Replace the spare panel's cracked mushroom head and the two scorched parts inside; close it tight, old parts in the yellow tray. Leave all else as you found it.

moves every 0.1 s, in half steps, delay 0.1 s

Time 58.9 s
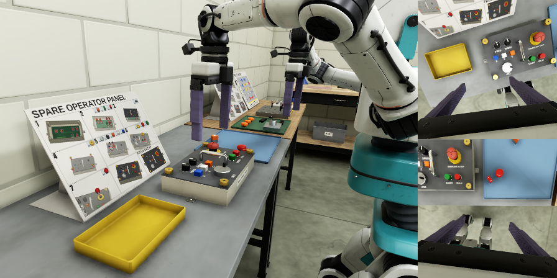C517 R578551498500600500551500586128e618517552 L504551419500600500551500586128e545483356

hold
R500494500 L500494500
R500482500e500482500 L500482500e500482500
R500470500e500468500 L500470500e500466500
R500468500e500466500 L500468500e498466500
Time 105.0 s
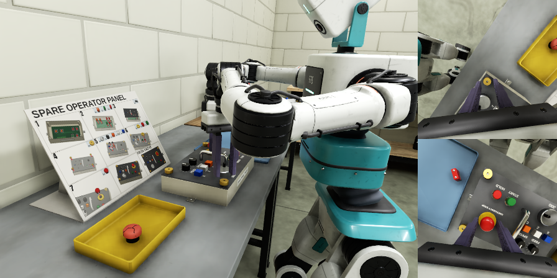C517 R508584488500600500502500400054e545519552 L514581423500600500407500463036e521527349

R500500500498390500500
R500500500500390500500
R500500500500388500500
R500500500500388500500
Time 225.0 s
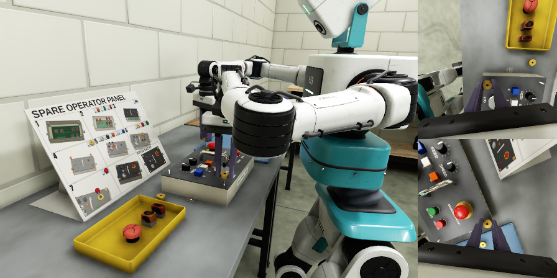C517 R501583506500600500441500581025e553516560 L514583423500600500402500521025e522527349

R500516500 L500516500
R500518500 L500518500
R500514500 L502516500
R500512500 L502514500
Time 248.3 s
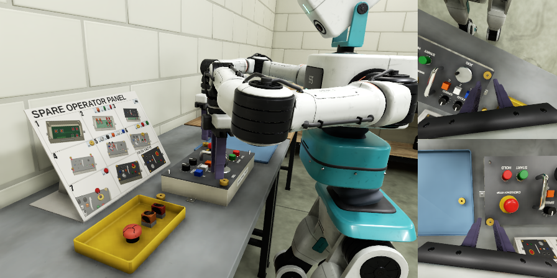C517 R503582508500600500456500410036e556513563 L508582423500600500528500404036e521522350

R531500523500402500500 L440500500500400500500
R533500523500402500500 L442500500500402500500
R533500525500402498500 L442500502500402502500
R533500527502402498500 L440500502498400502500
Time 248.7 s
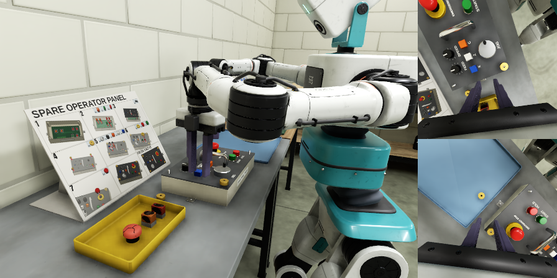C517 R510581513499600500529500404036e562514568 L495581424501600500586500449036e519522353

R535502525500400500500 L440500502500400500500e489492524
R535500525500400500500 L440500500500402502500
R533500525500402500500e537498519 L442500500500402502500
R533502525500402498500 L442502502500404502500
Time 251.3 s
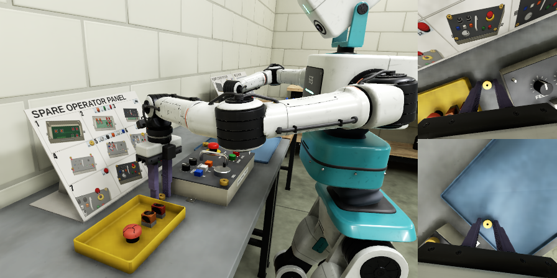C517 R525602524500600500596500528036e579523577 L470603425500600500558500581036e516531366

R502500500500500500464 L500498498500500500464
hold
L500500500
hold
hold
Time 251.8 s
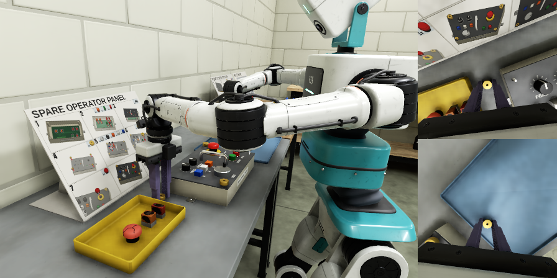C517 R526602524500600500596500528025e579523577 L470602425500600500558500581025e516531366

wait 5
R498498500
hold
R498500500
hold
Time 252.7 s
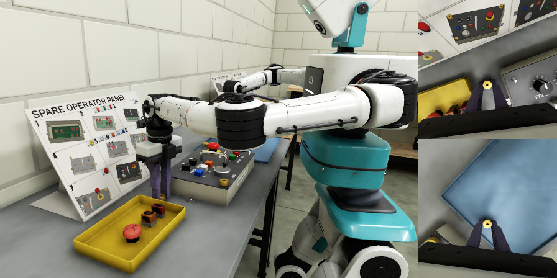C517 R525602524500600500596500528025e579523577 L470603425500600500558500581024e516531366

hold
R500480500500492500500 L500482500500492500500
R500458500500478500500 L500464500500478500500
R500442500500446500500e504476502 L498456500500448502500e500492498
R502438498500416500500e504474502 L500458500500418500500e498482500
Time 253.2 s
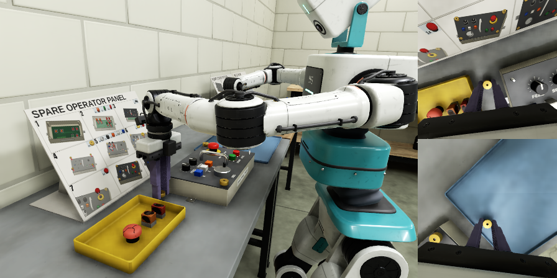C517 R525597524500600500594500535025e579522577 L470599425500600500552500586024e515529365

R504440492500402500500e498478498 L500458500502404500500e498478498
R508446486502398500500 L500456500500402500500e498476500
R515460468502398500500 L502460504500400500500
R523478451502398498500 L502464506500400500500
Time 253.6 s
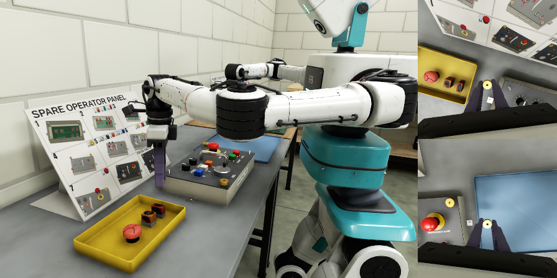C517 R526584523499600500550501587025e579517577 L470589425500600500487500599024e515525365

R528490435500398498500e462488483 L504468514502400500500
R534498427500398500500 L505474522500400500500
R536500425500398500500 L507484532500400500500
R536500425500400498500 L509492538500400500500e493496530
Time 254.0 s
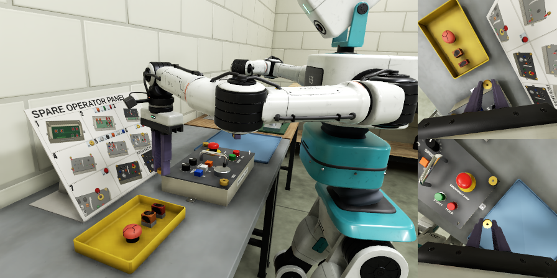C517 R532581509500600500474500597025e572515573 L471582428500600500422500563024e515523368

R534500427498404498500 L511498542500404500500e495494528
R532502433498410500500 L511500544502412500500
R523510451498432500500 L509508534502432500500
R515514468500456500500e475498481 L505514522500456500500
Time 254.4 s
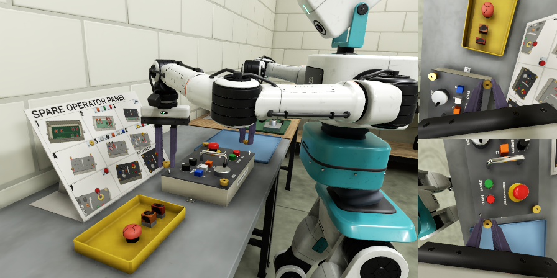C517 R540581494500600500416500555025e560515566 L473581437500600500400500497024e513522374

R506510484500478500500e486500490 L504510512500478500500
R502504494e496498498
Re500500500 L500500500
hold
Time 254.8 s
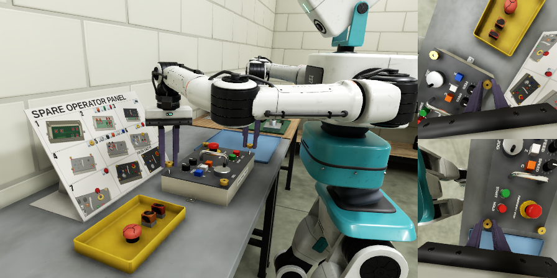C517 R541583489500600500407500536025e556515563 L474583440500600500403500476024e513523376

hold
hold
R500508502 L500508500
R500514502 L500516500
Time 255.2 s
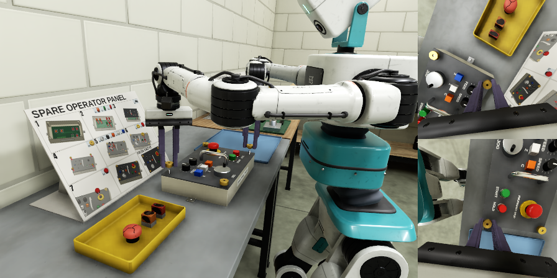C517 R541584489500600500407500536025e556515563 L474583440500600500403500476024e513523376

R500516502 L500518500
R500514500 L500514500
R500512500 L500512500
R500512500 L500512500500498500500
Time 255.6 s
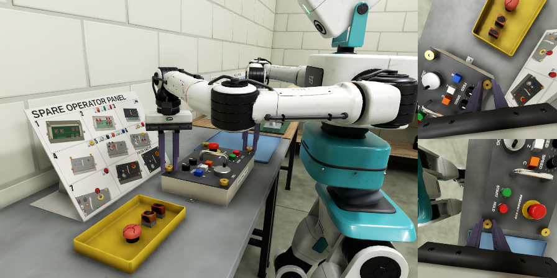C517 R541587490500600500407500536025e556517563 L474587440500600500403500476024e513525376

L500508500
hold
hold
R500504500500546500500 L500504500500546500500
R500504500500592500500 L500504500500592500500
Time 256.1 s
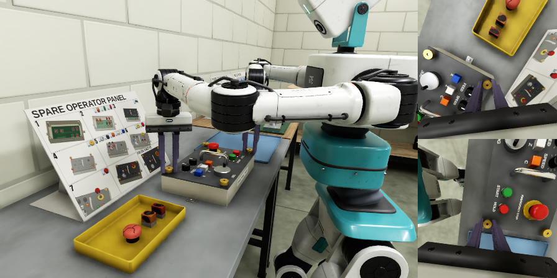C517 R542588490500600500407500536025e556518563 L474588440500600500403500475024e513526376

R500504500500610500500 L500504498500610500500e500496498
R500502500500610500500 L500504498500612500500
R500502500500610500500e500498500 L500504500500610500500
R500502500500612500500 L500504500500610500500
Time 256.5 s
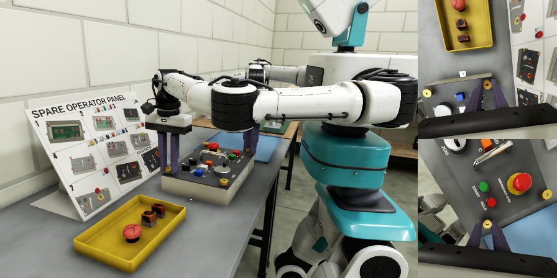C517 R542588490500600500456500590025e556518563 L474588440500600500412500548024e513525376

R500502500500612500500 L500504500500612500500
R500502500500610500500e502494502 L500504500500612500500e502494496
R500502500500610500500 L500504500500610500500
R500502500500610500500 L500504500500610500500
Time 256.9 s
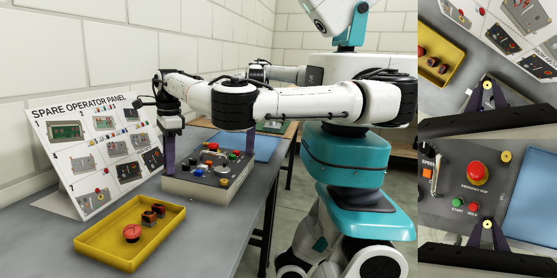C517 R542588490500600500537500593025e556518563 L474588440500600500476500597024e513524376

R500502500500608500500 L500504500500610500500
R500502500500608500500e500500500 L500504500500610500500
R500502500500610500500 L500504500500612500500e500496498
R500502500500610500500 L500504500500612500500
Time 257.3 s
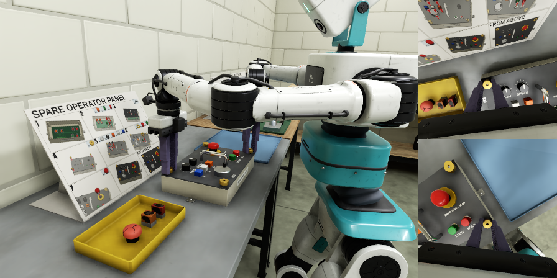C517 R542588490500600500593500536025e556518563 L474588440500600500555500584024e513524376

R500502500500610500500 L500504500500610500500
R500502500500610500500e500498500 L500502500500610500500
R500502500500610500500 L500502500500610500500e500494498
R500502500500610500500 L500502500500610500500
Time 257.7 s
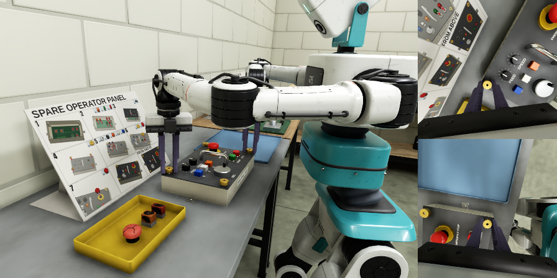C517 R542588490500600500589500455025e556518563 L474588440500600500599500516024e513524376

R500502500498610500500 L500502500500610500500
R500502500500610500500 L500502500500610500500
R500502500500610500500e500498500 L502502500500610500500e500494498
R500502500500610500500 L502502500500610500500
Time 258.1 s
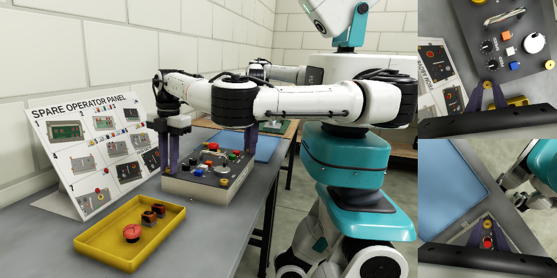C517 R542588490500600500527500404025e556518563 L474588440500600500578500438024e513523376

R500502500500610500500 L502502500500610500500
R500502500500608500500 L502502500500610500500
R500502500500608500500e500494500 L502502500500610500500
R500502500500610500500 L502502500498610500500e500496502
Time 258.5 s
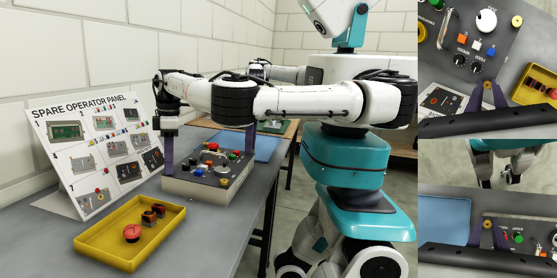C517 R542588490500600500448500415025e556518563 L474588440499600500507500400024e513523376

R500502500500610500500 L502502500498610500500
R500502500498602500515 L502502500500602498514
R500502500500564500512 L502502498500564500512
R500502500500522500500 L502502498498522500500
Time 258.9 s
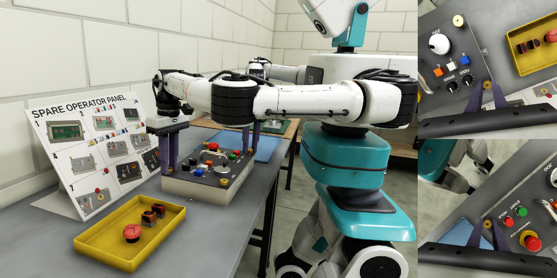C517 R542588490500600500402500479025e556517563 L474588440500600501433500426024e513523376

hold
R498500500500492500500 L502502496498492500500
R498498500500454500500 L502502496500452500500e500496496
R500498498500412500500 L502502498500410500500
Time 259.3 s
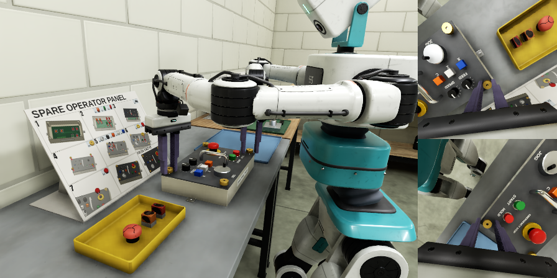C517 R541588490500600500401500487040e556517563 L474588440500600500427500432024e513523376

R500500500500392500500 L498500500500392500500
R500502500500388500500e500498500 L500500500500388500500e500498502
R500500500500390502500 L500500500500388500500
R500500500500390502500 L500498500500390500500
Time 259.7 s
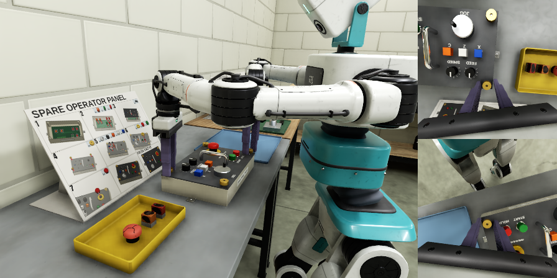C517 R541588490501600500436500423037e556517563 L474588440500600500492500400036e513523376

R500500500500390500500 L500500500500390500500
R500500500500388500500e500498500 L498500500500390500500e498498502
R500500500500388500500 L500500500500390500500
R500500500500390500500 L500500500500388500500
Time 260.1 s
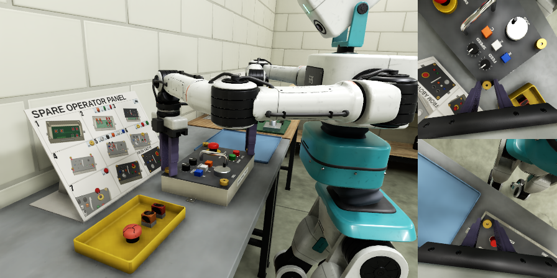C517 R541588489500600500514500401037e556517563 L474588440500600500569500427036e513523376

R500500500500390500500 L500500500500388500500e500500500
R500500500500390500500 L500500500500390500500
R500500500500390500500e500498500 L500500500500390500500
R500500500500388500500 L500500500500390500500
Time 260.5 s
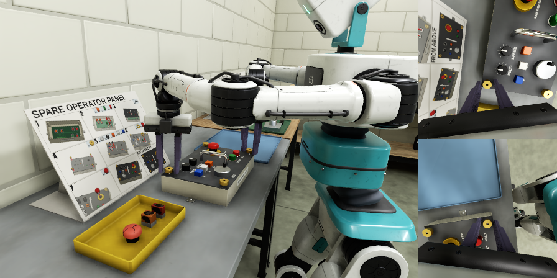C517 R542588489500600500583500444037e556518563 L474588440500600500600500503036e513523376

R498500500500388500500 L500500500500390500500
R500500500500398500464 L500502500500396500464e500498500
R500500500500436500500 L500500500500436500500
L500498500500478500500
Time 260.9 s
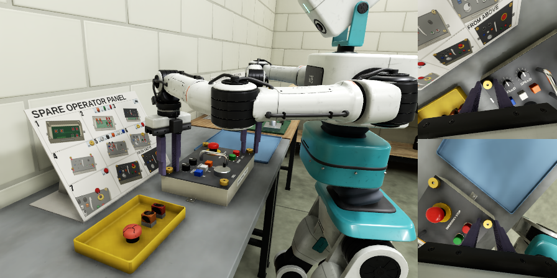C517 R541588489500600500598500522037e556518563 L474588440500600500567501575036e513524376

hold
R500500500500508500500e500494500 L500500500500508500500
R498500500500548500500e500494500 L500500498500546500500
R498500500500588500500 L500500498500588500500
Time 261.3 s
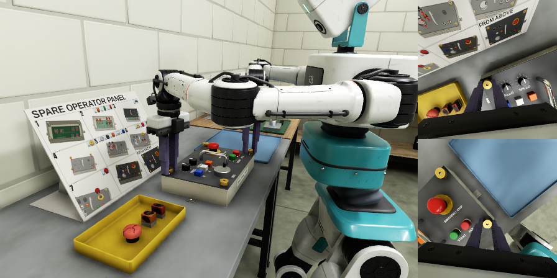C517 R542588489500600500596500529025e556518563 L474588440500600500561500579024e513523376

R500500500500608500500 L500500500500608500500
R500500500500610500500e500494498 L500500500500612500500
R500500500500610500500 L500500500500610500500
R500500500500612500500 L500500500500610500500
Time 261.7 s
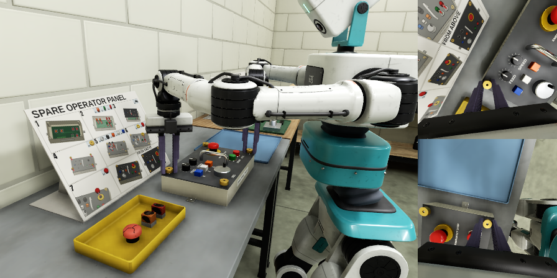C517 R542588489500600500590500457025e556518563 L474588440500600500598500518024e513524376

R500500500500612500500 L500500500500612500500e498494504
R500500500500610500500 L502500500498612500500
R500500500500610500500 L502500500498610500500
R500500500500610500500e500496500 L502500498500610500500
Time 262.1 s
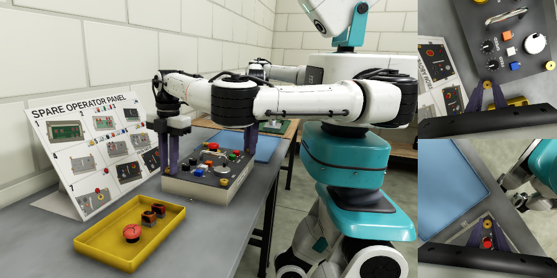C517 R542588490500600500529500404025e556518563 L473588440500600500579500439024e513523376

R500500500500612500500 L502500498500612500500
R500500500500612500500 L502500498500612500500e498494502
R500500500500610500500 L502500498500610500500
R500500500500610500500 L502500498500610500500
